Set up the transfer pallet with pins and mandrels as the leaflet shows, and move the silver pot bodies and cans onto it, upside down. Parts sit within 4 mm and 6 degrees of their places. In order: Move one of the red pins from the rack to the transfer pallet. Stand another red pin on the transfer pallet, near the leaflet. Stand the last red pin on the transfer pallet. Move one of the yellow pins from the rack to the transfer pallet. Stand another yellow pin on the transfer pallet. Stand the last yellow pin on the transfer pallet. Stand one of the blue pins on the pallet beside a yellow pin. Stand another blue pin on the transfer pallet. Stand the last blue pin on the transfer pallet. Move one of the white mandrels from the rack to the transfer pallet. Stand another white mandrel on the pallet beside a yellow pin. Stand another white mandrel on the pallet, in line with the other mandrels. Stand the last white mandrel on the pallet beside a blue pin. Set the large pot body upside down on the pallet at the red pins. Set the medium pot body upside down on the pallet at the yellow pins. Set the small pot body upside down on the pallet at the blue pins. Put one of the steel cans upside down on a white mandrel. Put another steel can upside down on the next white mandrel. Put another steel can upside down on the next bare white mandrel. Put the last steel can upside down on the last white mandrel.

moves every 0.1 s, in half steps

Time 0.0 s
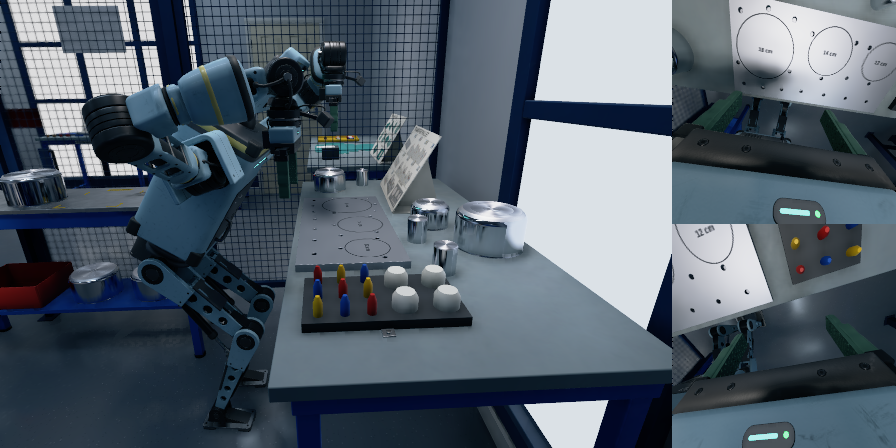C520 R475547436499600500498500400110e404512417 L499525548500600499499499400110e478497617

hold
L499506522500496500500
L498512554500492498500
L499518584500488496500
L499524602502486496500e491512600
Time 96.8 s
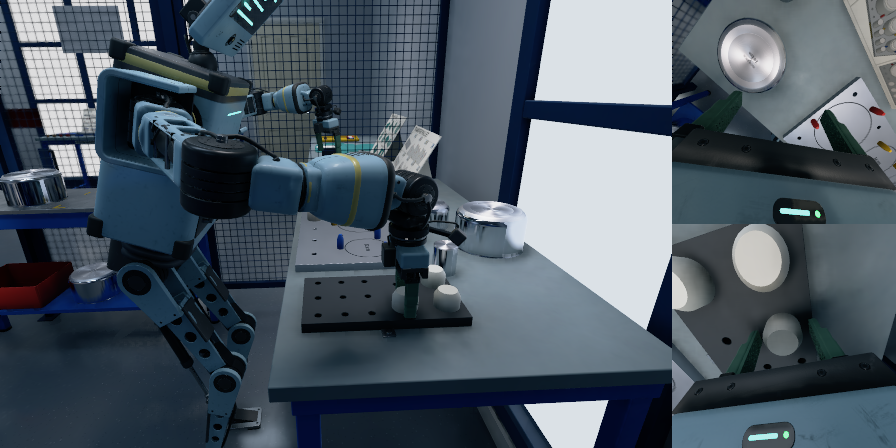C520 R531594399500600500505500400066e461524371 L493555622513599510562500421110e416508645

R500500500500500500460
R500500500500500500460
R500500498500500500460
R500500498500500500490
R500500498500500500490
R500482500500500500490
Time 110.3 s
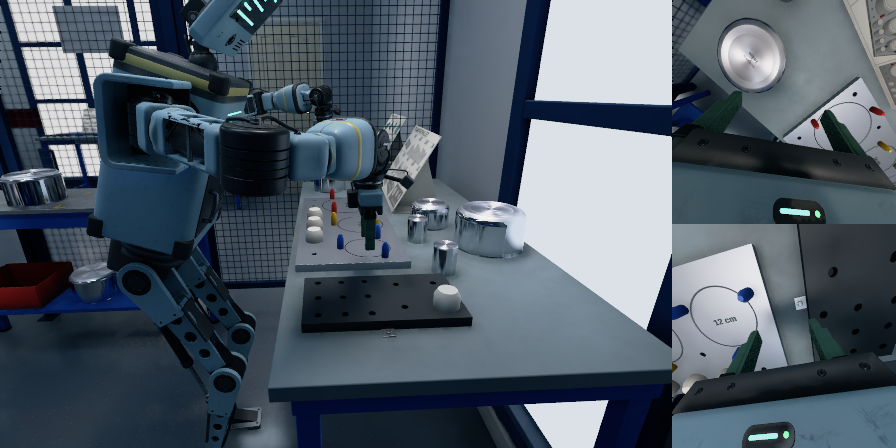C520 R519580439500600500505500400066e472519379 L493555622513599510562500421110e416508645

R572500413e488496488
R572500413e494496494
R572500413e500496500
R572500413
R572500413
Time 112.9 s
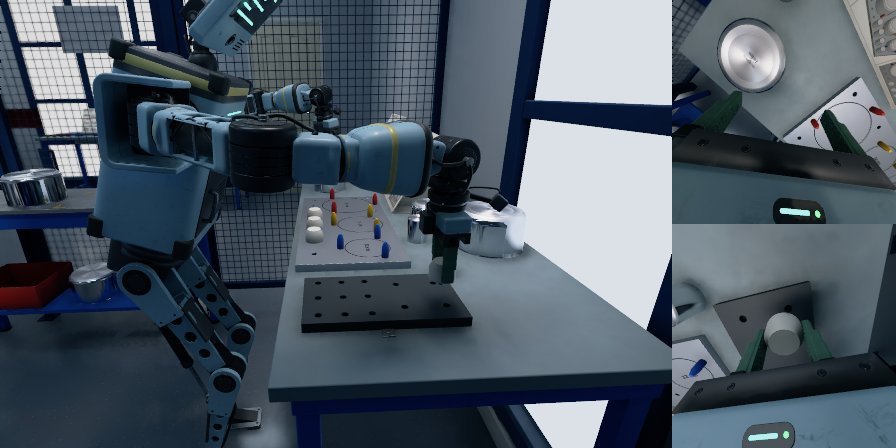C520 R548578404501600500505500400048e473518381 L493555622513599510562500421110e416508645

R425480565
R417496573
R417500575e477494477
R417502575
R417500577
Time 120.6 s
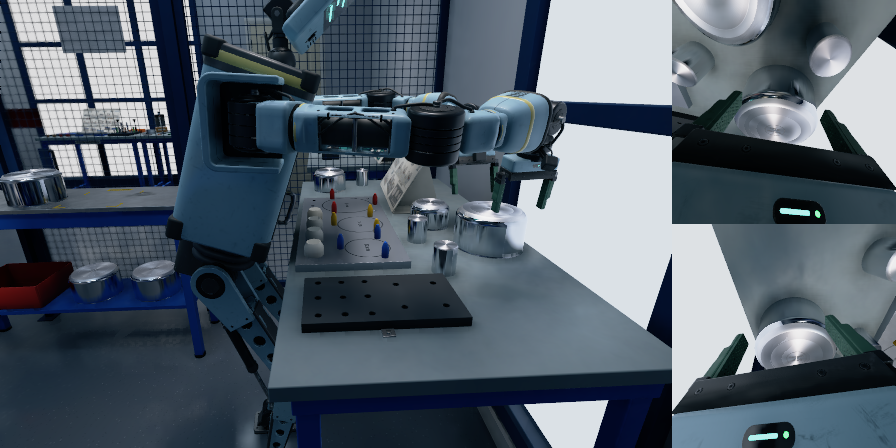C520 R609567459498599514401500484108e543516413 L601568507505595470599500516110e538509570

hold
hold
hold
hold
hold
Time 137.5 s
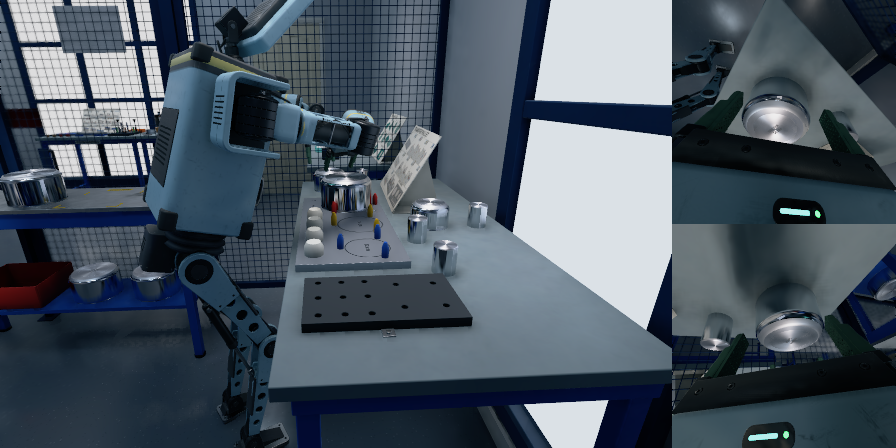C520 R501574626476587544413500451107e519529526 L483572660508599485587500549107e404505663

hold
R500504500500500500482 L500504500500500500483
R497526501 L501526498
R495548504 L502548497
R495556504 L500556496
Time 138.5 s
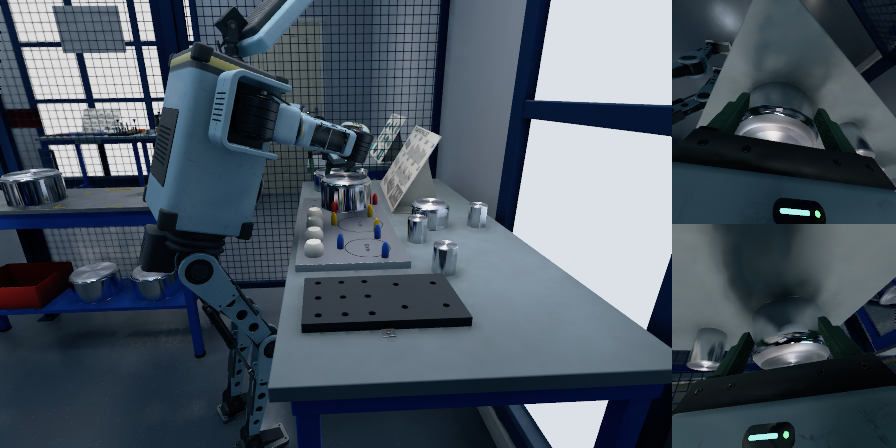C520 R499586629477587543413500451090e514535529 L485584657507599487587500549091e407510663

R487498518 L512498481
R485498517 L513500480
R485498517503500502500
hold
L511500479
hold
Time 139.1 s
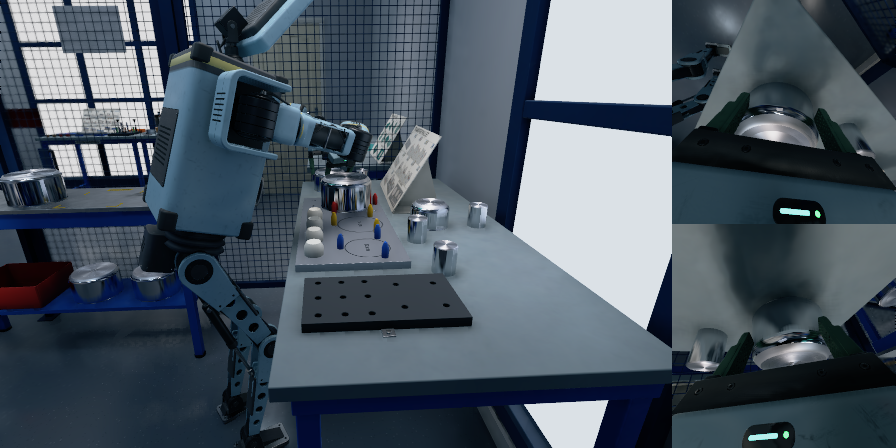C520 R499586629477588541413500451091e514534530 L485584657506599488587500549091e407509662

R485494517 L511496479
R485476517 L511478479
R485452517 L511454479e496476500
R483424515 L512428477
R483412513e510458504 L512414474
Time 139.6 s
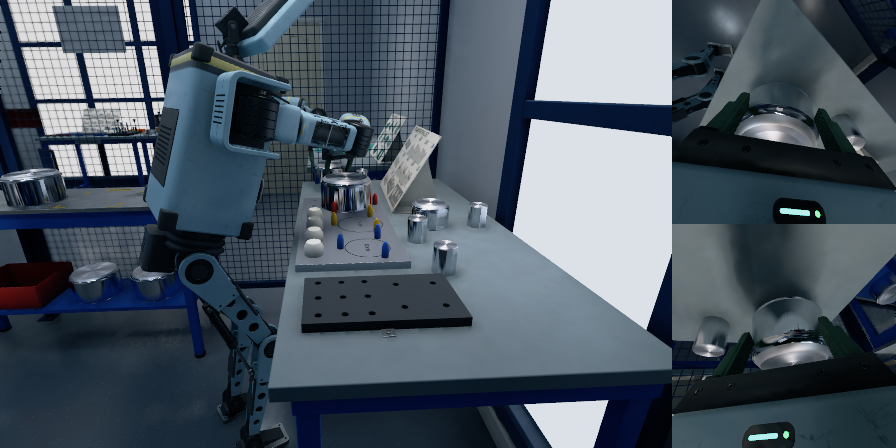C520 R499576629478589541413500451091e515531530 L485574657506599489587500549091e407505662

R483406504e515454498 L511408467
R484406495e518460490 L512410458493500496500
R487412480507496504500e523466479 L513414442
R489424465 L512424428493498496500
R491438450507496504500 L515436412493498496500
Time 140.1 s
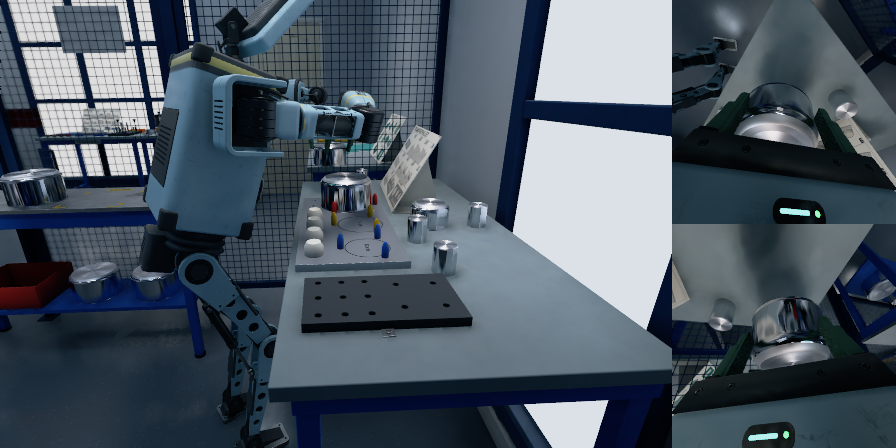C520 R500554621477588541413501450091e522520524 L485553648506599489586500551091e405496661

R491452440507494504500 L515452401493498496500
R491468431507494504500 L515468394493498496500
R492478426507494504500 L515478389492498495500e527478486
R493486425504494505500 L515484389492498495500
R492488426504494505500e526504429 L515484389493498496500
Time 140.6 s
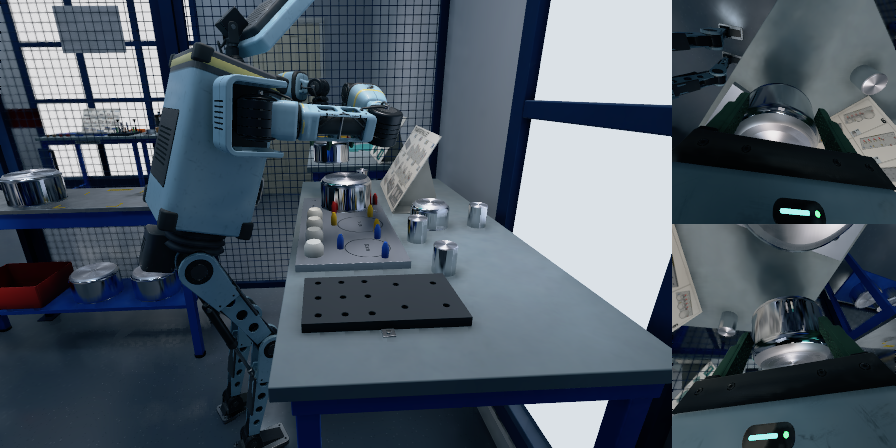C520 R503548598476588540415501447091e532519505 L487547625506599489584500554091e411490658

R491490424506494506500 L515486389493498496500
R491490424507494504500 L515488389493498493500
R491492424505494503500 L515488389493498493500
R493492425504494505500 L515486389493498493500e548478469
R493492425504492505500 L515486389492498495500
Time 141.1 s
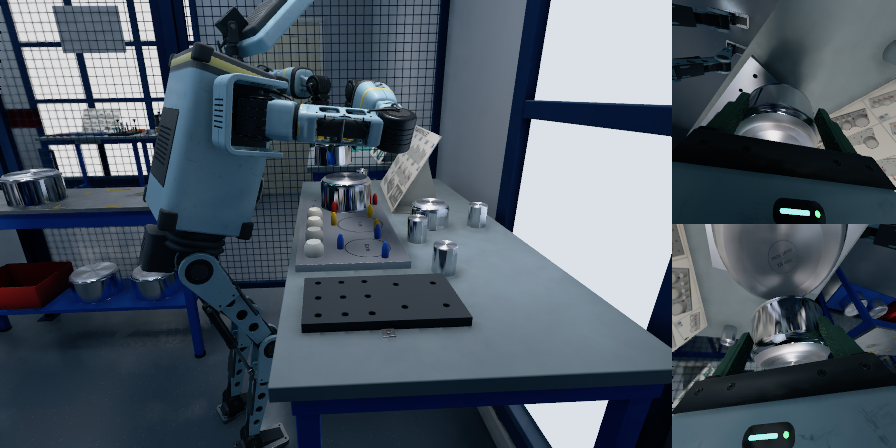C520 R505546574474588539417501444092e537520483 L488546600507599490582500557091e422485652

R493492425 L515486389492498495500
R494492423504494505500 L515486389493498493500
R494492423504494505500 L515486389493498493500
R494494423504494505500 L514486391493498493500e552480450
R494494423504494505500 L516486392493498493500e550480444
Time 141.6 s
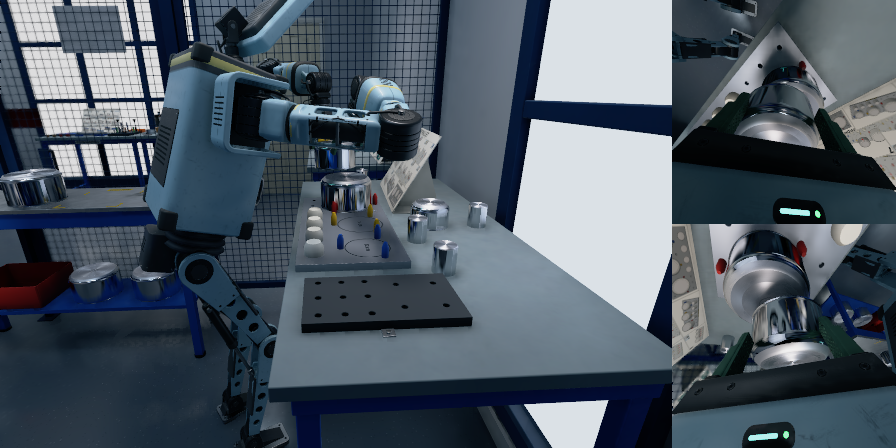C520 R507545550473588538419501441092e536520460 L490544575507599490580501560091e436479640

R494492423504494505500e477492412 L516486392493498493500e549480441
R494494423504494505500 L516488392493498493500e549486437
R495494426505494503500 L518488393493498493500e544482433
R493504429504494505500 L514496398493498493500e542492437
R492514452 L514506421e531500454
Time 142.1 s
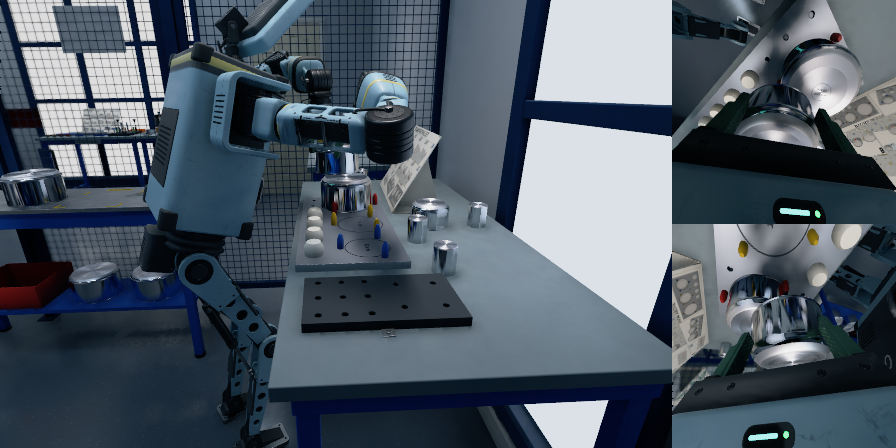C520 R509544528471588538422501438092e527518435 L491543552507599491577500563092e448475623

R489530476504496505500 L514520447493500493500
R488522497 L512514470
R487508509 L512500481
hold
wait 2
B501499499
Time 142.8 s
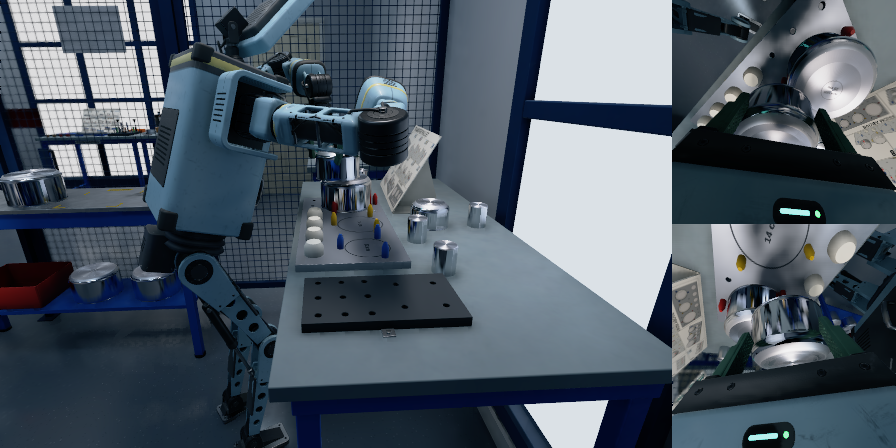C520 R510548525471588537422501437092e523518430 L491547549507599491577500564092e451476620

B501498497
L512494484 B502497494
B503496492
B504494490
B505493489
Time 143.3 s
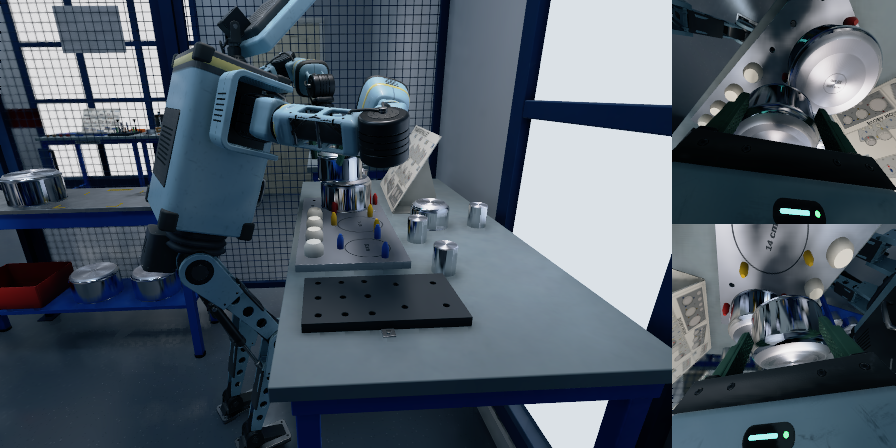C520 R512548522472588538421501439092e523518426 L494547546507599490578500562092e456476618

B506493488
B506492487
B506492486
B506492485
B505492486
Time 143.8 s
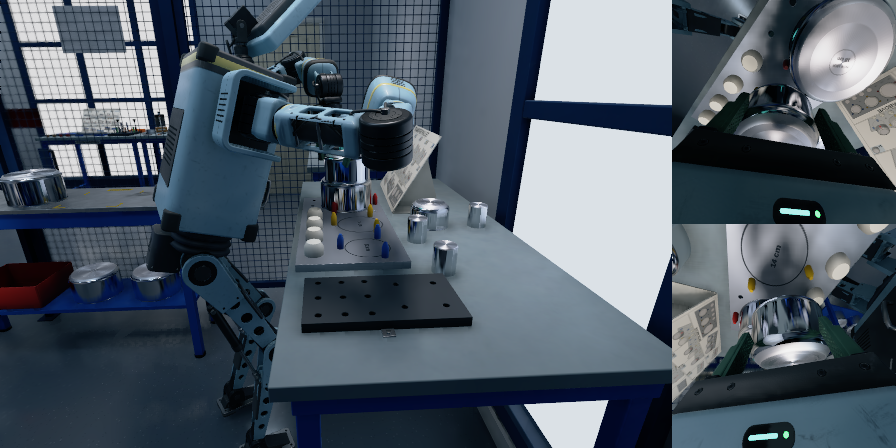C520 R517548515474588539418501443092e523518419 L500547540507599490581500558092e465476613

B505492487
B505492488
R487500513 B505493488
B504494490
B503496492
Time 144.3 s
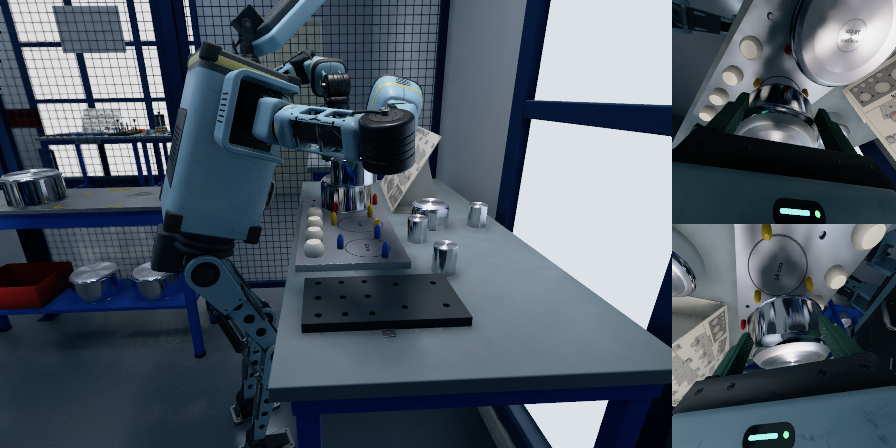C520 R521548508475588541415501447092e523518412 L505547534506599490584500554092e474476609

B502497495
B502498497
B501498497
B503496492
L510492483492502494500 B506492485
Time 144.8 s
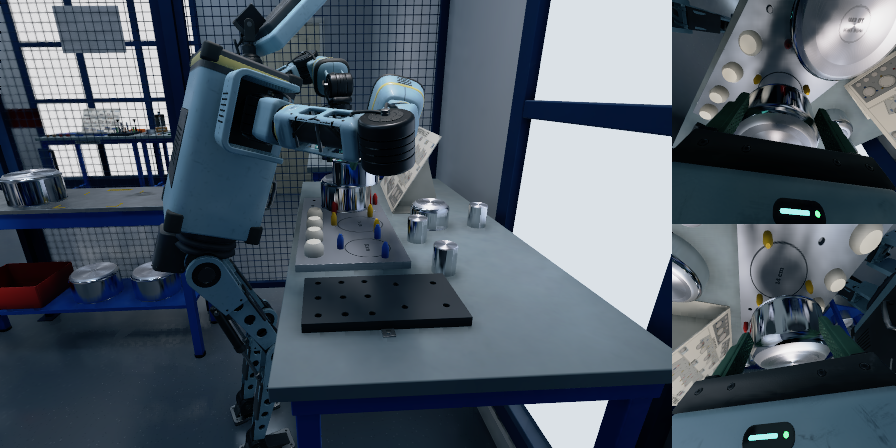C520 R522547505476588541414501449092e522518409 L507547532506599490585500552092e477476607

B507491485
hold
hold
hold
hold
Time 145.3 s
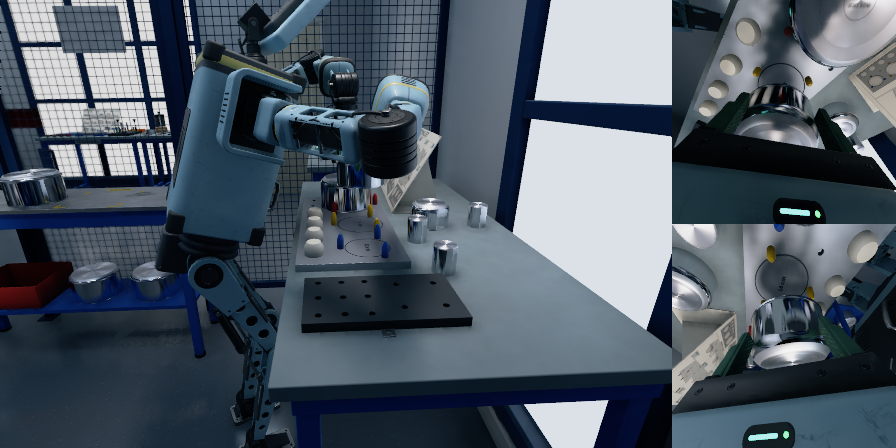C520 R524547501478588542413501451092e522518405 L510547528506599489587500550092e482476604

hold
hold
hold
hold
L507492483
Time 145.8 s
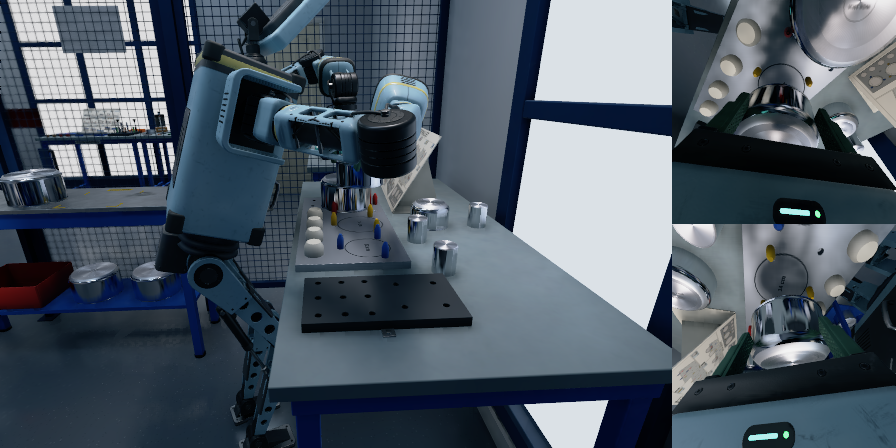C520 R524548501477588542413501451092e522518405 L510547528506599489587500550092e482476604

hold
L510494482
R488518514 L509508484
R488540514 L507530483
R488556514 L507550483
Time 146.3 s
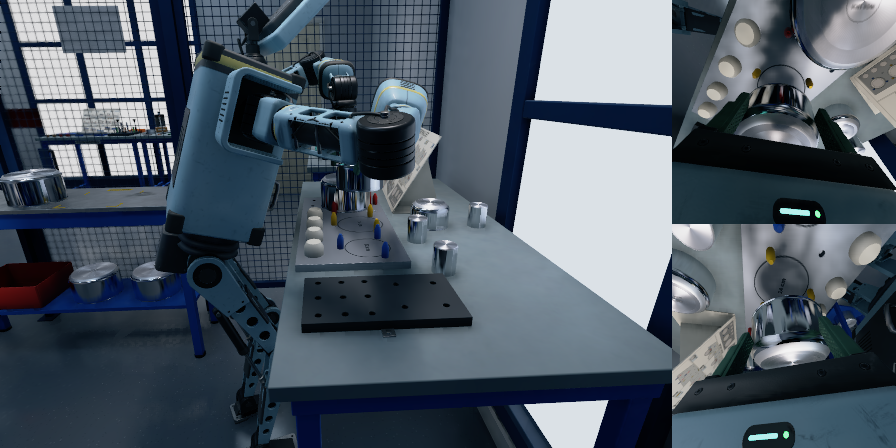C520 R524552501477588542413501451092e521519404 L510551528506599489587500550092e483478604

R488564512 L508558482
R488562512 L508554482
R488554514 L505546483
R488534514 L505528483
R488516514 L507510483
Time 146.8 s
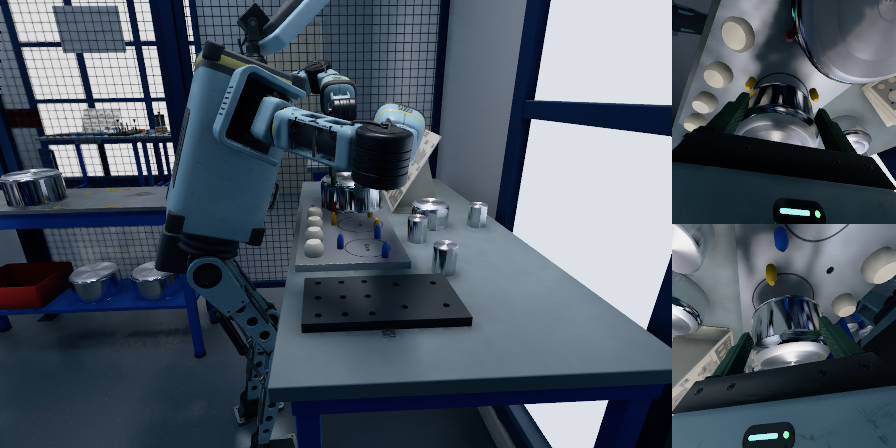C520 R524566501477588542413501451092e519523403 L510565528506599489586500551092e486485603

hold
hold
hold
R492516514506498500500 L509512484492502492500
R492536514 L510532482493502491500
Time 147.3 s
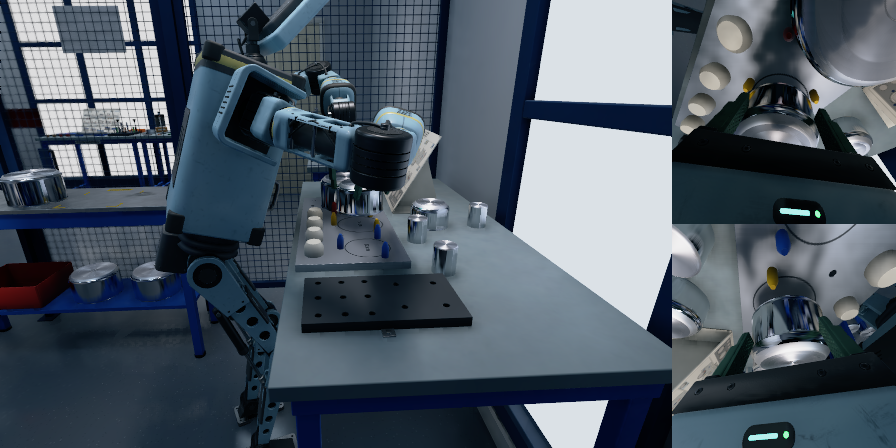C520 R524569501478588542413502451092e519524403 L510568528507599489586499551092e487485603

R490550513506498500500 L508544482
R490554513 L507546483e511520485
R489546515 L507540483493504495500e509520489
R489534515 L507530483
R489518515 L507514483
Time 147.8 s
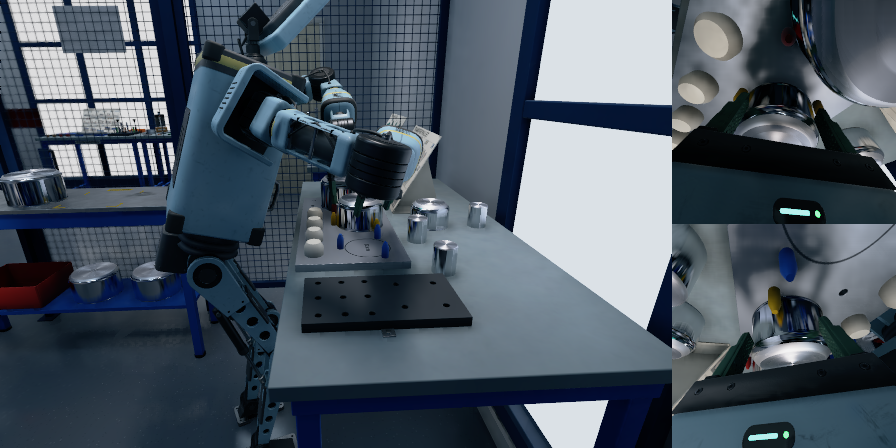C520 R524580501479588542413502451092e518527403 L510579528509599489586498550092e489491600

R489508515
R489506515 L507502483
hold
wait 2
R489500515 L507498483
R490496513 L510494482
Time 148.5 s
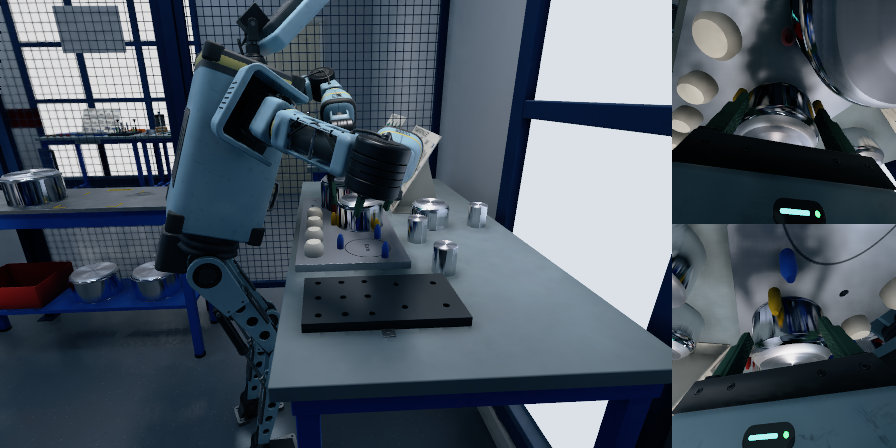C520 R524581501478588543413502451091e518528403 L510579528509599489586498550092e489491600

R493498512 L510498482
R493502512 L510500482
R490504513 L507502483
hold
hold
R494502510504498502503 L505502489494502498503
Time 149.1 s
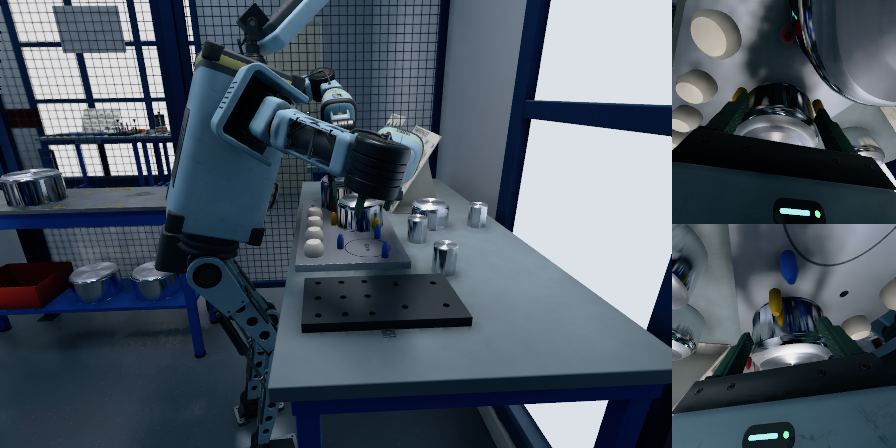C520 R524581501478588543413503451091e518527402 L511579527509599489586498550092e489491600

R498502506 L502500494
R500500500 L499500502494502498497
R502498494 L495498507
R503498493 L495498507
R502500496
